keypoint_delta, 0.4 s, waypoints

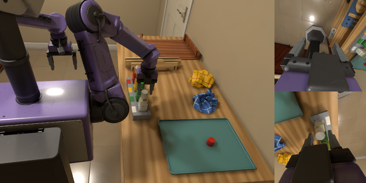R 88 631 742, 0 100 1, -100 0 -4, 52. L -307 552 795, 0 100 0, 98 0 18, 94. Base. Camera 801, 5 65 76, 100 -8 0

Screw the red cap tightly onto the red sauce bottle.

R567477464498500513502499486 L500500499501500501501500501 B500500500
